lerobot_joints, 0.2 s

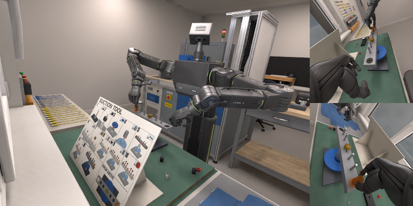R joints 119 53 -130 129 68 -37 44, 441 -126 989, -2 -1 -100, 73 68 -2, 6, tips 11 27 104, 14 54 105, 6 37 53, -8 35 48, -18 35 43. L joints 67 71 -72 113 107 -57 -17, 441 211 982, -21 -15 -96, -57 82 0, 17, tips 14 -19 90, 14 -60 92, 5 -37 62, -8 -34 55, -18 -33 50. Torso joints 739. Base. Camera 992 625 1273, -66 -70 -27, -74 66 8
{"right_j1.pos": 119.2, "right_j2.pos": 52.6, "right_j3.pos": -130.3, "right_j4.pos": 129.0, "right_j5.pos": 67.8, "right_j6.pos": -36.6, "right_j7.pos": 43.5, "right_grip.pos": 8, "right_thumb_x.pos": 10.6, "right_thumb_y.pos": 26.8, "right_thumb_z.pos": 104.1, "right_index_x.pos": 13.6, "right_index_y.pos": 53.6, "right_index_z.pos": 105.2, "right_middle_x.pos": 5.7, "right_middle_y.pos": 37.4, "right_middle_z.pos": 53.1, "right_ring_x.pos": -8.0, "right_ring_y.pos": 35.0, "right_ring_z.pos": 47.5, "right_little_x.pos": -18.3, "right_little_y.pos": 35.0, "right_little_z.pos": 42.7, "left_j1.pos": 67.0, "left_j2.pos": 71.0, "left_j3.pos": -72.2, "left_j4.pos": 112.6, "left_j5.pos": 106.6, "left_j6.pos": -56.8, "left_j7.pos": -17.1, "left_grip.pos": 21, "left_thumb_x.pos": 14.1, "left_thumb_y.pos": -19.0, "left_thumb_z.pos": 90.5, "left_index_x.pos": 13.9, "left_index_y.pos": -60.1, "left_index_z.pos": 91.6, "left_middle_x.pos": 5.4, "left_middle_y.pos": -36.6, "left_middle_z.pos": 61.9, "left_ring_x.pos": -8.3, "left_ring_y.pos": -33.9, "left_ring_z.pos": 55.1, "left_little_x.pos": -17.6, "left_little_y.pos": -33.0, "left_little_z.pos": 50.0, "t1.pos": 739.5, "forward.pos": 0.0, "left.pos": 0.0, "turn_left.pos": 0.0}

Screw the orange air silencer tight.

{"right_j1.pos": 113.7, "right_j2.pos": 47.2, "right_j3.pos": -123.1, "right_j4.pos": 134.7, "right_j5.pos": 50.7, "right_j6.pos": -62.4, "right_j7.pos": 89.7, "right_grip.pos": 0, "right_thumb_x.pos": 14.8, "right_thumb_y.pos": 36.6, "right_thumb_z.pos": 101.2, "right_index_x.pos": 14.4, "right_index_y.pos": 42.4, "right_index_z.pos": 101.9, "right_middle_x.pos": 5.7, "right_middle_y.pos": 37.5, "right_middle_z.pos": 53.1, "right_ring_x.pos": -8.1, "right_ring_y.pos": 35.3, "right_ring_z.pos": 47.2, "right_little_x.pos": -18.1, "right_little_y.pos": 35.0, "right_little_z.pos": 42.6, "left_j1.pos": 67.0, "left_j2.pos": 71.1, "left_j3.pos": -72.2, "left_j4.pos": 112.7, "left_j5.pos": 106.7, "left_j6.pos": -56.8, "left_j7.pos": -17.1, "left_grip.pos": 21, "left_thumb_x.pos": 13.3, "left_thumb_y.pos": -18.5, "left_thumb_z.pos": 90.5, "left_index_x.pos": 13.9, "left_index_y.pos": -60.1, "left_index_z.pos": 91.6, "left_middle_x.pos": 5.4, "left_middle_y.pos": -36.7, "left_middle_z.pos": 61.5, "left_ring_x.pos": -8.4, "left_ring_y.pos": -33.8, "left_ring_z.pos": 55.0, "left_little_x.pos": -17.8, "left_little_y.pos": -33.0, "left_little_z.pos": 49.7, "t1.pos": 739.5, "forward.pos": -0.1, "left.pos": 0.0, "turn_left.pos": 0.0}
